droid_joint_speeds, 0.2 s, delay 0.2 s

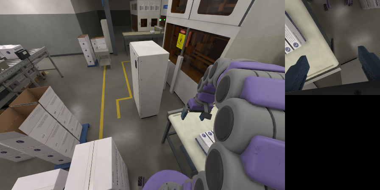R joints 21 0 -2 25 5 26 -22, 377 -120 430, 0 1 -100, 0 100 1, 94. Torso joints 206. Base. Head 3 42. Camera 54 142 881, 74 4 -67, 5 -100 0

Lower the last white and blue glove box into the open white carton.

[0.00, 0.00, 0.00, 0.00, 0.00, 0.00, 0.00, 0.00, 0.000, 0.273, 0.008, 0.27, 0.00, 0.00]
